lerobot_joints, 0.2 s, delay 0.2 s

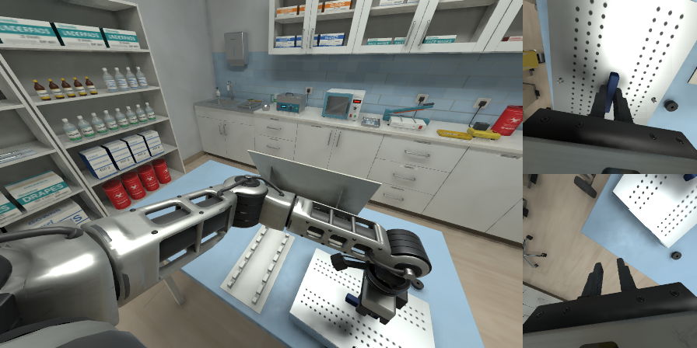R joints 93 82 -102 126 -95 82 -92, 331 -330 150, 0 0 -100, 69 72 0, 26. L joints 72 -3 -95 79 -107 83 -12, 381 -93 57, 0 0 -100, 100 -10 0, 14. Torso joints 486. Base. Camera 119 40 539, 74 38 -55, 46 -89 0
{"right_j1.pos": 92.5, "right_j2.pos": 82.0, "right_j3.pos": -101.6, "right_j4.pos": 125.7, "right_j5.pos": -95.0, "right_j6.pos": 82.2, "right_j7.pos": -92.4, "right_grip.pos": 24, "left_j1.pos": 72.3, "left_j2.pos": -2.6, "left_j3.pos": -95.2, "left_j4.pos": 79.4, "left_j5.pos": -106.5, "left_j6.pos": 82.7, "left_j7.pos": -11.7, "left_grip.pos": 12, "t1.pos": 486.1, "forward.pos": 0.0, "left.pos": 0.0, "turn_left.pos": 0.0}

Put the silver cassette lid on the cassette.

{"right_j1.pos": 92.5, "right_j2.pos": 81.9, "right_j3.pos": -101.6, "right_j4.pos": 125.6, "right_j5.pos": -95.0, "right_j6.pos": 82.2, "right_j7.pos": -92.4, "right_grip.pos": 24, "left_j1.pos": 72.0, "left_j2.pos": -2.6, "left_j3.pos": -95.5, "left_j4.pos": 79.4, "left_j5.pos": -106.9, "left_j6.pos": 82.4, "left_j7.pos": -11.7, "left_grip.pos": 26, "t1.pos": 486.1, "forward.pos": 0.0, "left.pos": 0.0, "turn_left.pos": 0.0}
